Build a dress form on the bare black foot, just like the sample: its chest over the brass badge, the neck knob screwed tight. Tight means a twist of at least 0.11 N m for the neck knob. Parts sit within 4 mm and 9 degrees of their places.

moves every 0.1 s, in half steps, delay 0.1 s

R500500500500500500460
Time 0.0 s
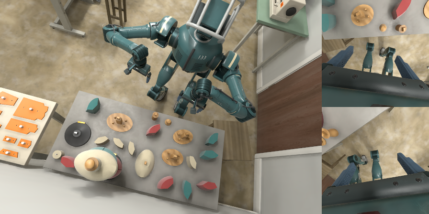C568 R504721376500600500414500551110e462699430 L571706328500600500414500550110e637684315

R505502493500498500460 L506504500500506500500e508498500
R512502484500496500460e503484489 L517508501500516500500e524490503
R525506465500490500460e510466475 L535518501500532500500e549490504
R536508444500482500460e518456457 L555530502500552500500e575490508
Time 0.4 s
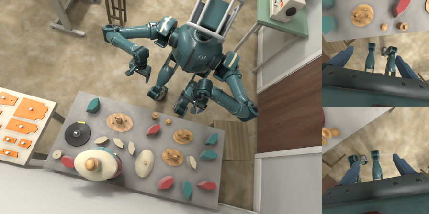C568 R507722372500600500412500548079e463696427 L574708329500600500421501561110e642683315

R547512423500478500467e528448438 L571540501500568500500e594486518
R556514413500474500500e540444427 L582544502500576500500e602492524
R561518406499472499500e547460418 L585546502500578500500e598516525
R559522401497472500500e555486411 L585548502501580499500e588538523
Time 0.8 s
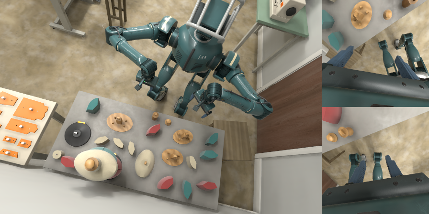C568 R518725355500600501405500531046e471686411 L591717329500600499463501593110e663683320

R558530403497472500500e557504411 L582550502501580499500e585546529
R553536410500474500500 L579548502500580500500
R546546422500478500500 L579546502500578500500
R538558437497482500500 L582544502500578500500
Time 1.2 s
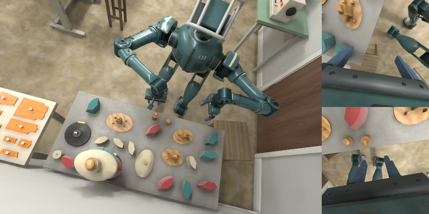C568 R530733335500600501401500512046e484688394 L609728330499600499522501597110e682693328

R525564459497488500500 L572538503499570499500
R513564478499494499500 L559532503499558499500
R505552490 L542524502501540499500
R500536497 L528516502501526499500
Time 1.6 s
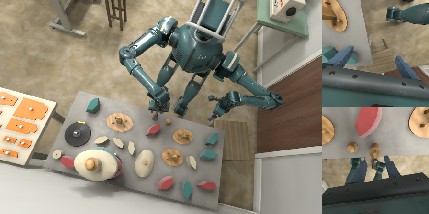C568 R533744329500600501400500506046e488693389 L621735331499600499559501581110e693698338

R501518501 L516508499499514499500
R499506501
hold
hold
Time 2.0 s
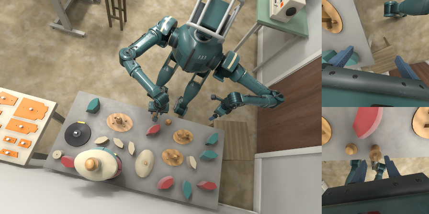C568 R533748330500600500400500506046e487696389 L624736331500600499566501575110e697699342

hold
R501510501500498500500
R501522501
R501530501
R503532500
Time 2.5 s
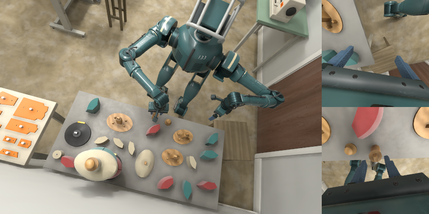C568 R534751330500600500400500505046e487698389 L624736331500600499566501575110e696699342

R501526499
R500516500
hold
R500502500
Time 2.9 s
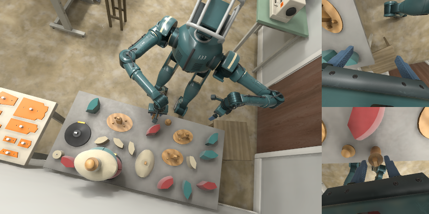C568 R534756330500600500400500505046e487700389 L624736331500600499566501575110e696699342

R500500500500500500460
R500500500500500500460
R500500500500500500460
R500500500500500500463
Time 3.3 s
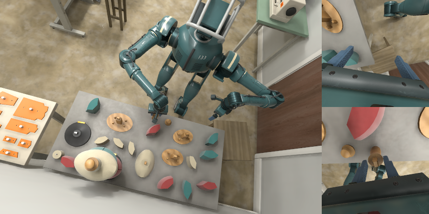C568 R534756330500600500400500505037e487700389 L624736331500600499566501575110e696699342

hold
hold
hold
hold
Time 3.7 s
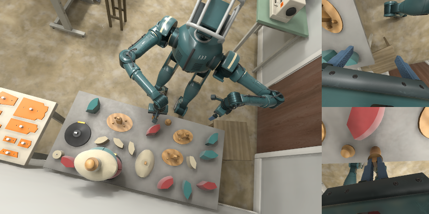C568 R534756330500600500400500505011e487700389 L624736331500600499566501575110e696699342

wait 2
R500486500
R500474500
R499464501
R494458503500504500500
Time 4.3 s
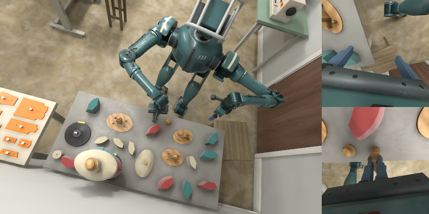C568 R534753330500600500400500505011e487698389 L624736331500600499566501575110e696699342

R487448506500508500500
R476440516500516500500
R457438527500530500500
R437440540500544500500
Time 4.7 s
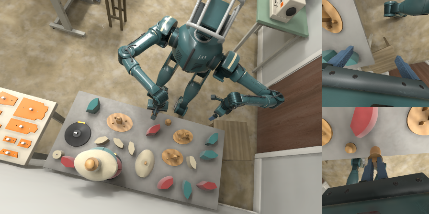C568 R530741332500600500401500515011e483692394 L624736331500600499566501575110e696699342

R418452552500556500500
R406470560501564501500
R400492562503570500500e446492586
R404510561501570499500
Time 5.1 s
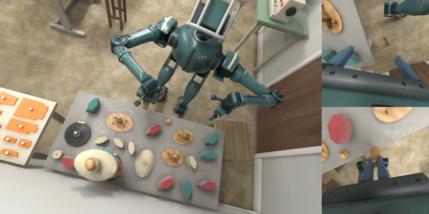C568 R511732343500600500417500556011e471688410 L624736331500600499566501575110e696699342

R419528553500564500500
R434540546500556500500
R448546535501546501500
R463542525500536500500
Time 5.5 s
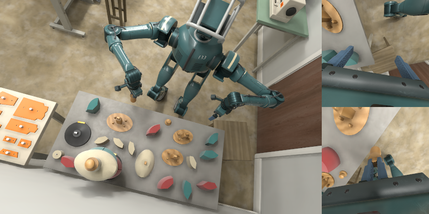C568 R494738354500600500450501587011e464692425 L624736331500600499566501575110e696699342

R476530516500524500500
R485518508500514500500
R494510503
hold
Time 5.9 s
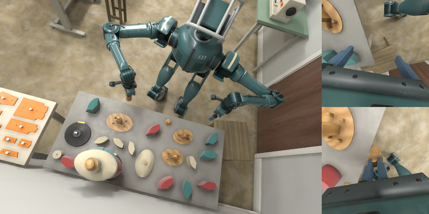C568 R489744357500600500465500594011e463695428 L624736331500600499566501575110e696699342

hold
R500498500
R500490500e500488500 L500492500e500490500
R500476500e500472500 L500476500e500474500
R500462500e500458500 L500462500e500460500
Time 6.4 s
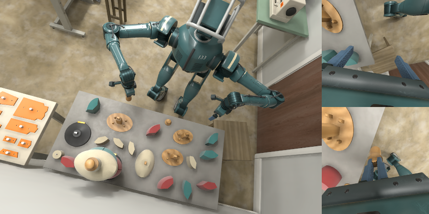C568 R489743357500600500465500594011e463692428 L624735331500600499566501575110e696696342

R500450500e500452500 L500452500e500452500
R500442500e500450500 L500444500e499450499
R500444500e500450500 L500444500e499452499
R500450500e500452500 L500450500e499454499
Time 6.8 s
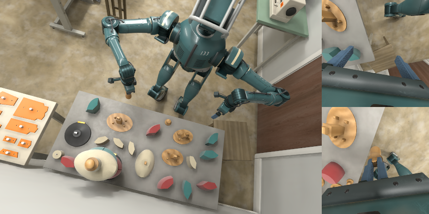C568 R489733357500600500465500594011e463684428 L624725331500600499566501575110e696688342

R500456500e500454500 L500456500e500456500
R500462500e500458500 L500462500e501456501
R500474500e500466500 L501474501e503464503
Le503482503
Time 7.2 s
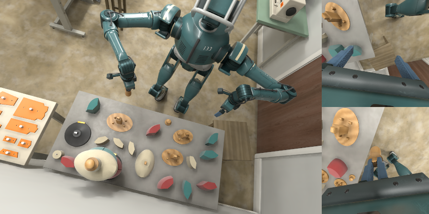C568 R489723357500600500465500594011e463674428 L624715331500600499566501575110e696678341

hold
L499500499
hold
hold
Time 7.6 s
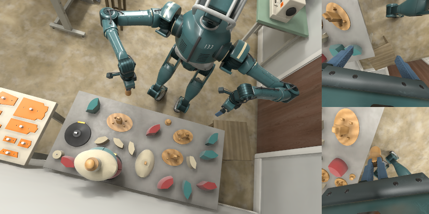C568 R489722357500600500465500594011e463672428 L624714331500600499566501575110e696676342

B501499501
B506496504
B514491509
B523485514
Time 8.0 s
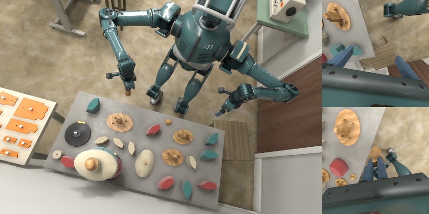C568 R488722355500600500464500593011e460672425 L623714330500600499565501576110e695676342

B531479519
B538474524
B544471528
B547469531
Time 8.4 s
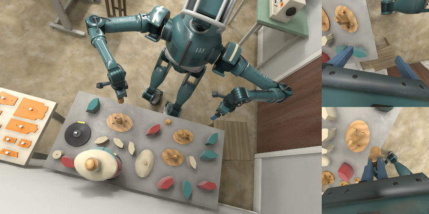C568 R477722341500600500458500591011e448672413 L614714325500600499560501580110e687676341

B550468532
B552466533
B551466533
B550467532
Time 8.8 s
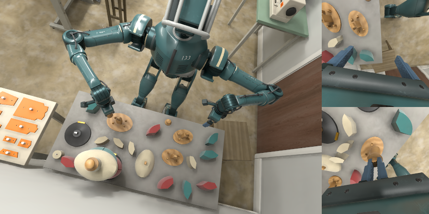C568 R463722318500600500450500586011e428672387 L601714315500600499552501585110e672676338

B546471529
B541473526
B535477523
B527482518
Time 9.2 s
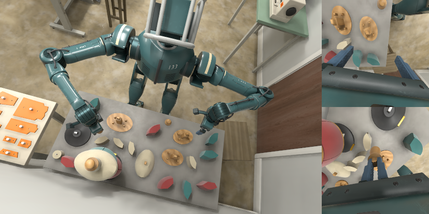C568 R452722295500600500442500581011e408672356 L589714304500600499544501590110e656676334

B519488512
B510493507
hold
hold
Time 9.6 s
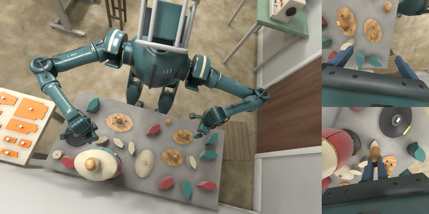C568 R450722288500600500440500580011e404672349 L586714301500600499542500591110e653676333

hold
hold
hold
hold
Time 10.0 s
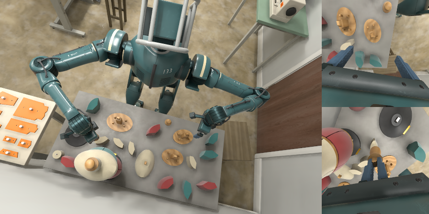C568 R450722289500600500440500580011e404672349 L586714302500600499542501591110e653676333

R488500505500508500500
R471502510500520500500
R444502515500536500500
R419504521500552500500
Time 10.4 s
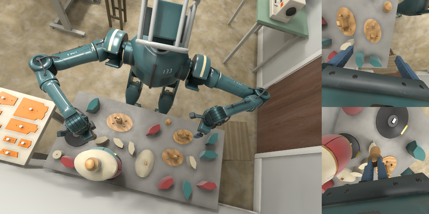C568 R445722290500600500448501586011e403672351 L586714302500600499542501591110e653676333

R402510528500566500500
R399518534500568500500
R411532529501558501500
R432546520501544501500
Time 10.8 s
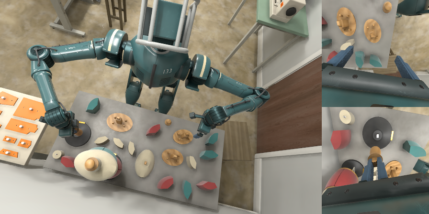C568 R424725296500600499493501600011e397674365 L586714302500600499542501591110e653676333

R458560513500530500500
R480564507499516501500
R491552502
R499534501e499504499
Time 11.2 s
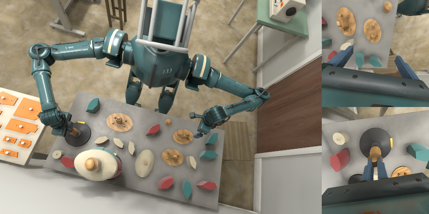C568 R416738299500600500513500599011e395679371 L586714302500600499542501591110e653676333

R499516501500500500500e500500500
R500504500e500500500
R500500500e499500501
Re499498501
hold
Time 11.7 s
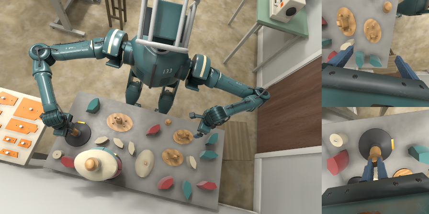C568 R416741299500600499513501599011e395679371 L586714302500600499542501591110e653676333

hold
R501502499
R503506500500502500500
R501510501
R500512500
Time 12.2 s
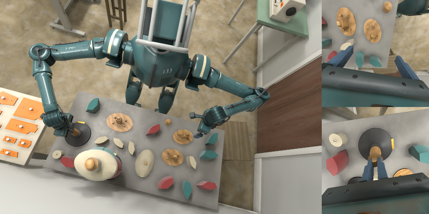C568 R416742299500600499513501599011e395679371 L586714302500600499542501591110e653676333

R499512499
R500510500
R500510500
R500512500
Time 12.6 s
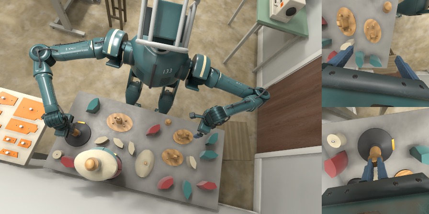C568 R416745299500600500513501599011e395680370 L586714302500600499542501591110e653676333

R499510501
R499510501
R501512501
R500512500
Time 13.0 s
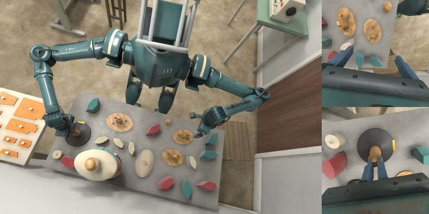C568 R416747299500600499513501599011e395681371 L586714302500600499542501591110e653676333

R500506500
R500500500500500500515
hold
R500500500
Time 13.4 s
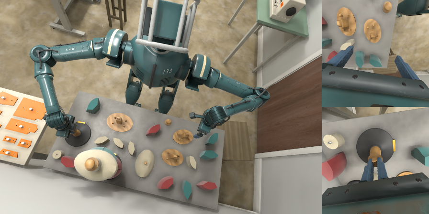C568 R416748299500600499514501599015e395681370 L586714302500600499542501591110e653676333

hold
hold
hold
R501484499
R503466497
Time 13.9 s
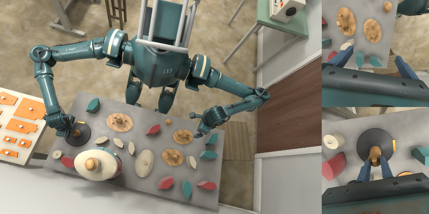C568 R416748299500600500514500599026e395681370 L586714302500600499542501591110e653676333

R507440499
R520424504501500499526
R545424514501502499500
R571434522500504500500
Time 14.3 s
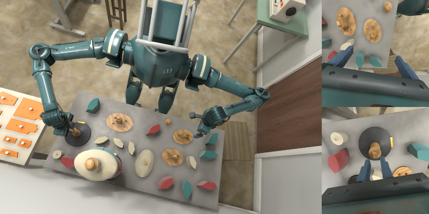C568 R420734299500600500514500599033e395677371 L586714302500600499542501591110e653676333

R595454531500506500500e505476488
R611472537500506500500
R618486539503508500500
R619494541501508499500
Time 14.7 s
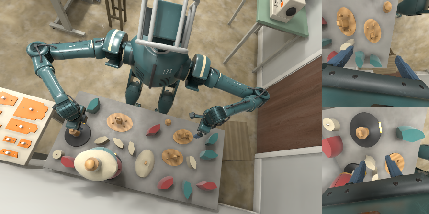C568 R441725307500600499518501598052e396673366 L586714302500600499542501591110e653677333

R619504541501506499500
R618512539501506499500
R606528534501506499500
R585544529
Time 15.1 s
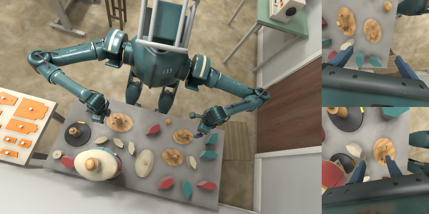C568 R463726315499600500523500597052e401672355 L586714302500600499542501591110e653677333

R556558520500504497500
R531562510e516524475
R512552505
R504534502500500500500
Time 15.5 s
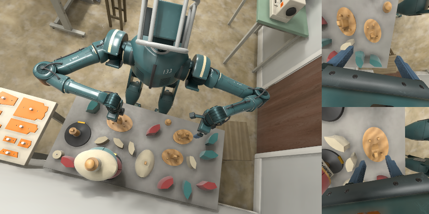C568 R476737319500600500526500597052e406677345 L586714302500600499542501591110e653676333

R500516500
hold
hold
R499514499
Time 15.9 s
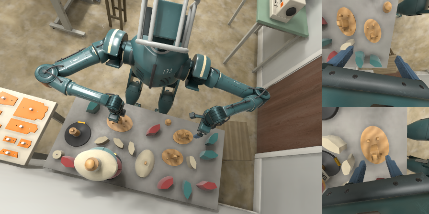C568 R477742320500600500526500597052e407679345 L586714302500600499542501591110e653676333

R499532499
R500546500
R500554500
R499556501
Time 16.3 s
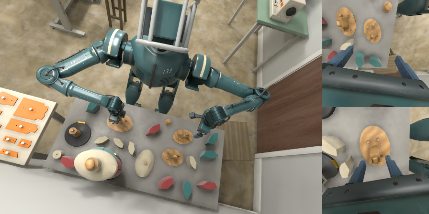C568 R477750319500600500526500597052e407684344 L586714302500600499542501591110e653676333

R497550500
R500536500
R500522500
R499510501
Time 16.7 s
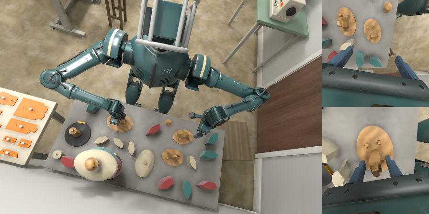C568 R476759319500600500525500597052e408688344 L586714302500600499542501591110e653676333

hold
R500500500
R500500500500500500460
R500500500500500500460
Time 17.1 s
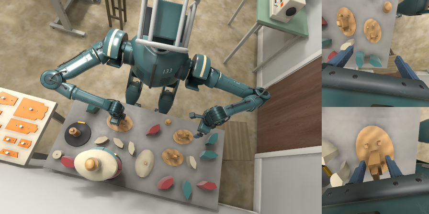C568 R476760320500600500526500597052e408688344 L586714302500600499542501591110e653676333

R500500500500500500460
R500500500500500500467
hold
hold
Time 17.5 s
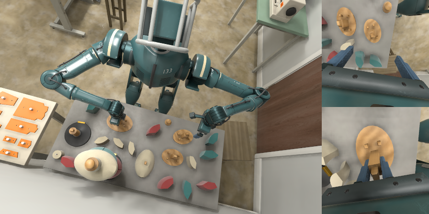C568 R476760320500600500526500597024e408688344 L586714302500600499542501591110e653676333

hold
hold
R501486499500500500490
R501470499500500500490
R496456498500500500490
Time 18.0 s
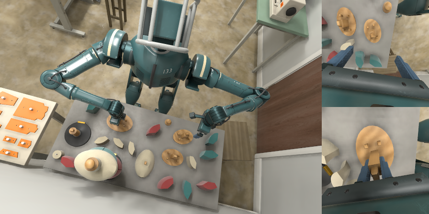C568 R476757319500600500526500597023e407687344 L586714302500600499542501591110e653676333

R489448497e490464509
R472434490500498500500
R454424485500496500500
R432422478500496500500
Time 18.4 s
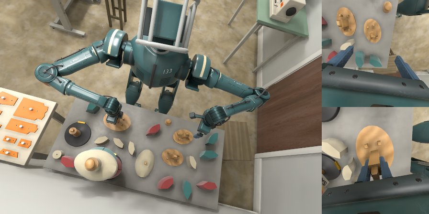C568 R471743317500600500524500597023e403679350 L587714302500600499542501591110e653676333

R414426470500496500500
R403432466500494500500
R400440466501494501500
R396442464500494503500
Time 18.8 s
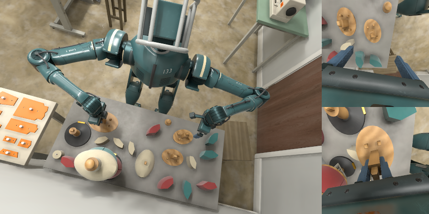C568 R453730311501600500521500598023e398674360 L586714302500600499542501591110e653676333

R394446466499494501500
R396454464500494500500
R396464461501494501500e498486513
R410486468500494503500
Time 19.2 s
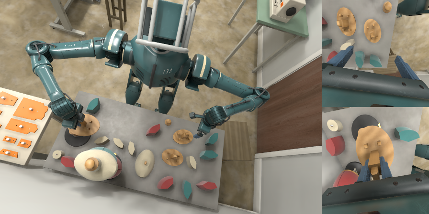C568 R428718302501600501516499599023e395672369 L586714302500600499542501591110e653676333

R428508476499494501500
R451534484
R471548488
R488546495
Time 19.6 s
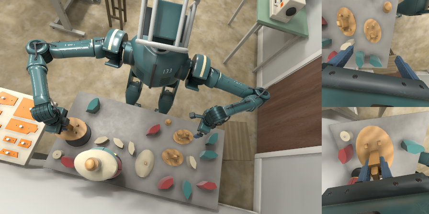C568 R417722298501600500513500599023e395673370 L586714302500600499542501591110e653676333

R497532500
R501516501
hold
hold
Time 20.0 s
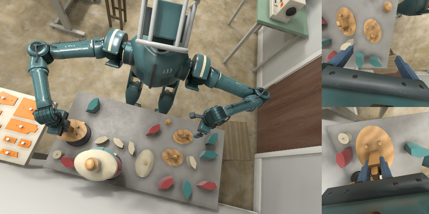C568 R416728298500600500513500599023e395675371 L586714302500600499542501591110e653676333

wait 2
R500502503501500501500
R498506504
R500510503
R499510501
R499510501
